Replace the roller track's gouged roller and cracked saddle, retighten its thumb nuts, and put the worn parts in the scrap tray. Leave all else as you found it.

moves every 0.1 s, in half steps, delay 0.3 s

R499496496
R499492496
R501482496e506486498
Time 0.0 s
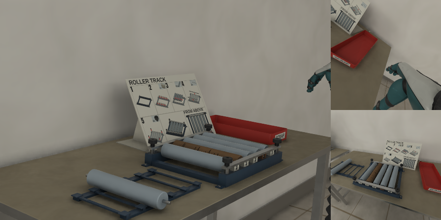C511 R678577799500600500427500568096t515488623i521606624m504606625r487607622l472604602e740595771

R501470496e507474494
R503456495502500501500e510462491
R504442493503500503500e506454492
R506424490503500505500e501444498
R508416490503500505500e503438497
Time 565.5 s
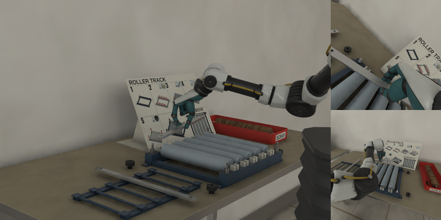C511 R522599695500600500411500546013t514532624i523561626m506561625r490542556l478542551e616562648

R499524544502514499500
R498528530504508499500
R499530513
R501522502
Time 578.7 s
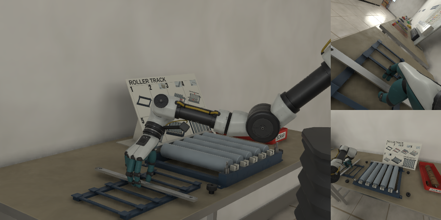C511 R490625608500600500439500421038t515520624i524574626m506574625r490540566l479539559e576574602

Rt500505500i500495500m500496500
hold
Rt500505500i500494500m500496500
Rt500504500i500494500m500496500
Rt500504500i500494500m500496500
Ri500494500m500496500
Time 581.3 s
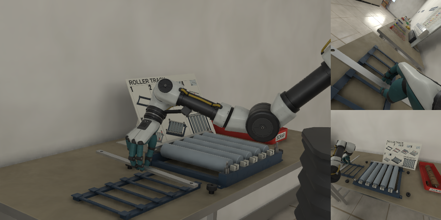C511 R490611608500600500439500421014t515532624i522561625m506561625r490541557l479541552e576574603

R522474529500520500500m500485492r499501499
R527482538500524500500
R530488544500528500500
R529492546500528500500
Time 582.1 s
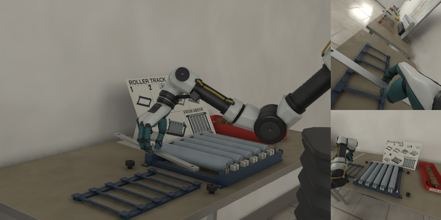C511 R497602620500600500422500437014t515532624i522560625m507561625r490542556l478542551e584576612

R528490544500526500500
R528490542500526500500
R528492542500528500500
R530494544500528500500
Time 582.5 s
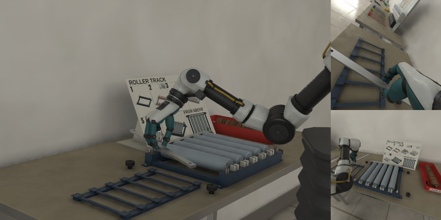C511 R502601629500600500412500453014t515532624i522560625m507561625r490542556l478542551e592578619

R531494546502528499500
R531494546502528499500
R531494546500528500500
R530496544500528500500
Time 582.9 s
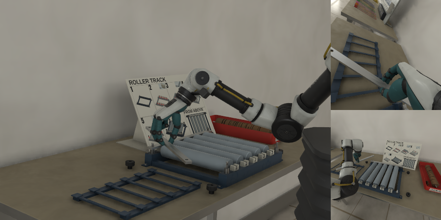C511 R507600637500600500405500469014t515532624i522560625m507561625r490542556l478542551e601578626

R530498542500528500500
R532500541500528500500
R532500543502528499500
R532500543502528499500
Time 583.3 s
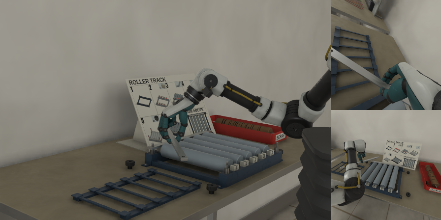C511 R513600647500600500401500488013t515532624i522560625m507561625r490542556l478542551e609576633

R530500544500528500500
R530498542501528502500
R530498544500528500500
R530500542502528499500t504532486r500501500
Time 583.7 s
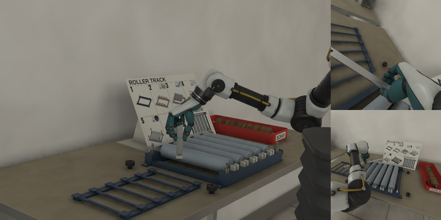C511 R518601655500600500400500506013t515532624i522560625m507561625r490542556l478542551e617573639

R530500542502526499500
R530502542500528500500
R530504542500528500500
R529510538500528500500
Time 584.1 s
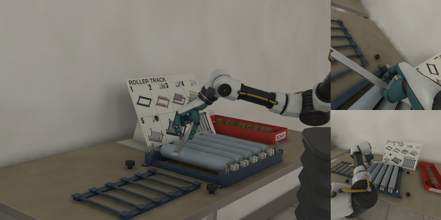C511 R524602664500600500403500524014t515532624i522560625m507560625r490543556l478542551e625568645

R522516529502522499500
R515518519502516499500
R508512506500510500500
R502502499500504500500
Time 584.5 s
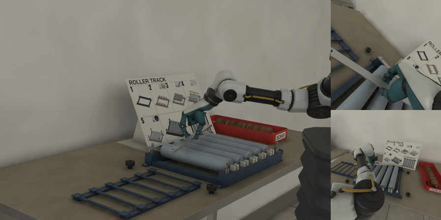C511 R529604672500600500409500542014t515532624i522560625m507560625r490543556l478542551e631563649

hold
hold
hold
hold
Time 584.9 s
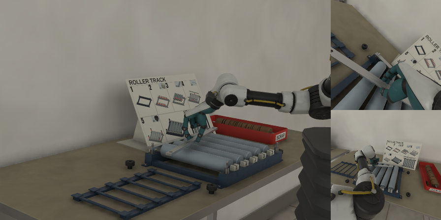C511 R531606674500600500412500547014t515532624i522560625m507560625r490543556l478542551e632564648

hold
R499496498
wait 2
R497496497
R491496496 B499501498
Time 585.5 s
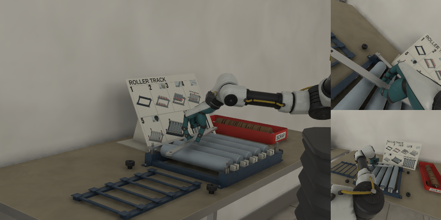C511 R531606674500600500412500547014t515532624i522560625m507560625r490543556l478542551e632564648

R484496494500498500500 B498502495
R477496492500496500500 B496502492
R470494489500494500500 B495503489
R463494487500494500500 B493504487
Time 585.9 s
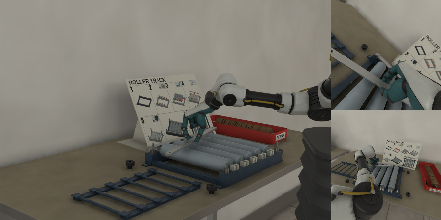C511 R530606674500600500412500547014t515532624i522560625m507560625r490543556l478542551e631565647

R457494485501494502500 B492504485
R448494483501494502500 B492505483
R444496484502492499500 B491506481
R437496482502490499500 B490506479
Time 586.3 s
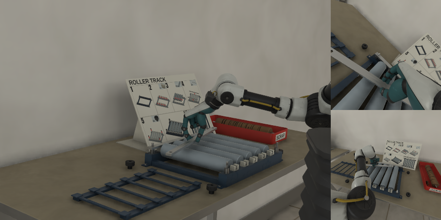C511 R531606674500600500411501547014t515532624i522560625m507560625r490543556l478542551e629570641

R434494478502490499500 B489506478
R432494479501490502500 B489507477
R430496477500490500500 B489507476
R428494478501490502500 B489507475
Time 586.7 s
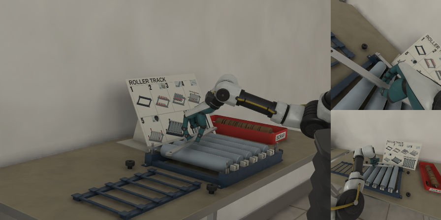C511 R531606674500600500412500547014t515532624i522560625m507560625r490543556l478542551e624575631

R428494478500490500500 B488507476
R428494480501490502500 B488508476
R432494479502490501500 B489507477
R432496479502490501500 B489507477
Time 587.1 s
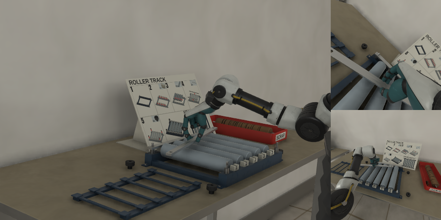C511 R531606674500600500412500547014t515532624i522560625m507560625r490543556l478542551e618575622

R437494480500492500500 B490506479
R441494483500492500500 B491506480
R446494483500492500500 B491505481
R452494484502492499500 B492505484
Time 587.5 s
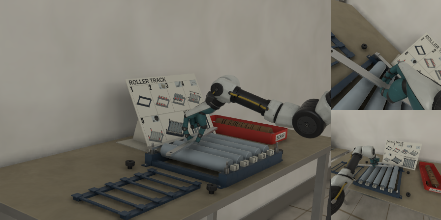C511 R531606674500600500412500547014t515531624i522560625m507560625r490543556l478542551e614571614

R461494488502494501500 B493504486
R466494488501496502500 B495503489
R473496491500496500500 B496502491
R481494493 B497502494
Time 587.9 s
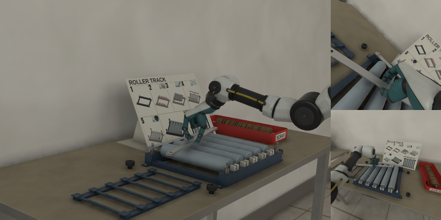C511 R531606674501600500412501547014t515531624i522560625m507560625r490543556l478542551e611565610

R490494494i498481492m498485493 B498501496
hold
hold
hold
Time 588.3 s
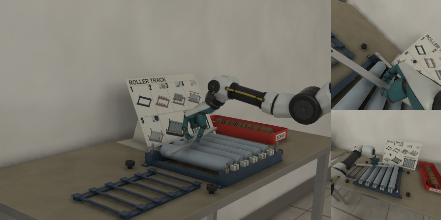C511 R531606674501600500412501547014t515531624i522560625m507560625r490543556l478542551e610560608

R509494495
R521494492500502500500
R535492491500504500500
R545492490500506500500
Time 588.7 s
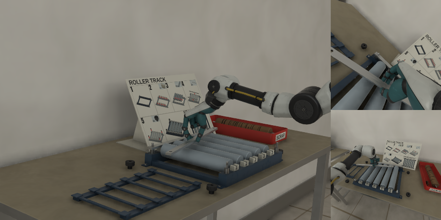C511 R531606674500600500412500547014t515531624i523560625m505560625r490543556l478542551e610560608

R551492488500506500500
R550494487498506501500
R549492489498506501500
R547492490
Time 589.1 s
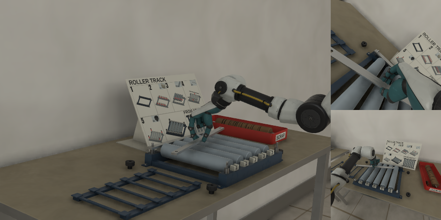C511 R537606673500600500413500550014t515531624i523560625m505560625r490543556l478542551e615566608

R549492489500504500500
R549492489500506500500
R551492488500506500500
R549492489498506501500
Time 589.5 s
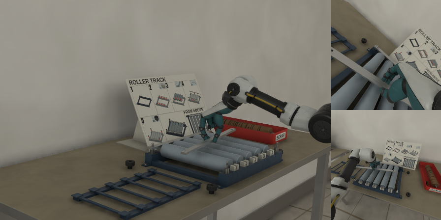C511 R547605672500600500415500552014t515531624i523560625m505560625r490543556l478542551e625573608

R549494489498506501500
R547494490498506501500
R549494489500506500500
R548494487500504500500
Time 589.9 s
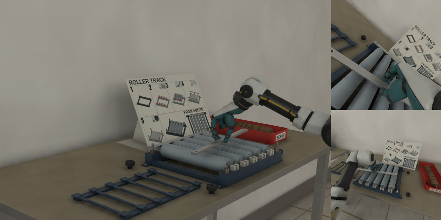C511 R556604670499600499417500556014t515531624i523560625m505560625r490543556l478542551e635578609

R548494485500504500500
R547494483t504531487m500486494
R547496483498504501500
R547498483
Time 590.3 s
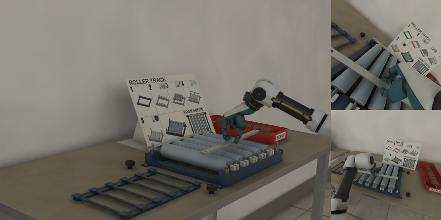C511 R565604668499600499419500559014t515531624i523560625m505560625r490543556l478542551e646580610

R547498483500504500500
R547498483m499485493
R543500484500504500500
R538504486
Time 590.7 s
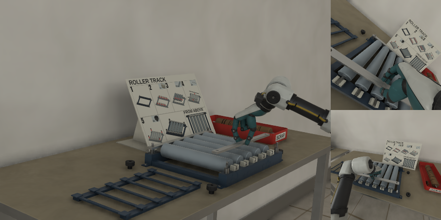C511 R574604665499600498420500560014t515531624i523560625m506561625r490543556l478542551e659580612

R524510489
R513514494
R503510497
hold
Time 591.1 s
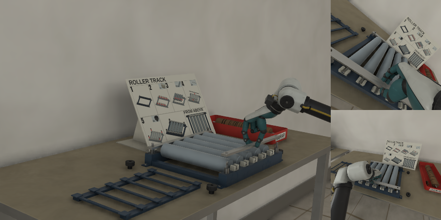C511 R582605663498600499422500562014t515531624i523560625m506561625r490543556l478542551e671577615

hold
hold
hold
R499496496
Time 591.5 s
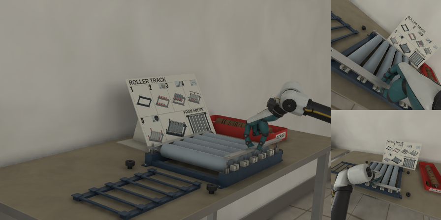C511 R583608663499600499422500562014t515531624i523560625m506561625r490543556l478542551e674577614

hold
R497498497
R497498497501502498500
R497500497
hold
R499500498504502499500
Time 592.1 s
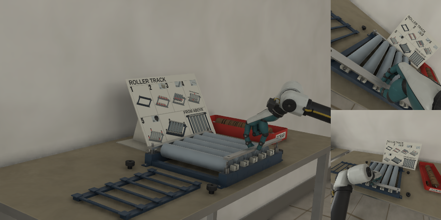C511 R583608662499600499422500562014t515531624i523560625m506561625r490543556l478542551e673577614

hold
R499498496
hold
hold
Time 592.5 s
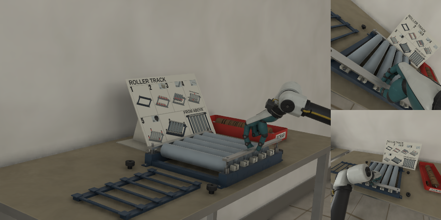C511 R582608662500600500422500563014t515531624i523560625m506561625r490543556l478542551e672579613

hold
R499498498
R499500498
R499500498
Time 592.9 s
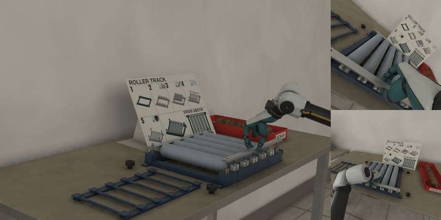C511 R582609662500600500423500563014t515531624i523560625m506561625r490543556l478542551e671579612

R499500498
R499500498
R499502498
hold
